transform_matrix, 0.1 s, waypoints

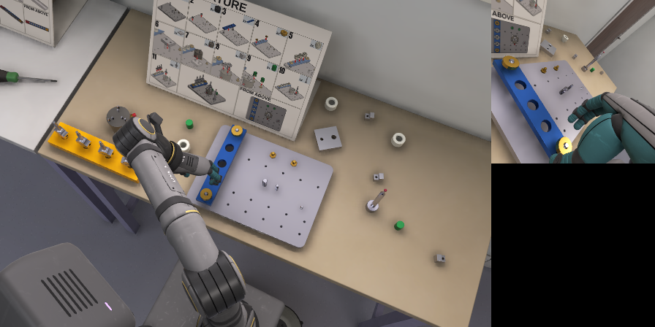R 311 193 104, 0 0 -100, 28 -96 0, 46, tips 13 10 104, 18 69 105, 4 68 106. Base. Camera 9 -63 1126, 34 16 -93, 44 -90 1
matrix: 0.959 0.284 0.004 0.311 0.284 -0.959 0.003 0.193 0.005 -0.002 -1.000 0.104; gripper: 0.046; thumb: 0.013 0.010 0.104; index: 0.018 0.069 0.105; middle: 0.004 0.068 0.106
base: 0.000 0.000 0.000

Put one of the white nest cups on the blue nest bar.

matrix: 0.957 0.289 0.004 0.342 0.289 -0.957 0.005 0.236 0.006 -0.004 -1.000 0.102; thumb: 0.012 0.010 0.104; index: 0.019 0.069 0.106; middle: 0.004 0.069 0.106
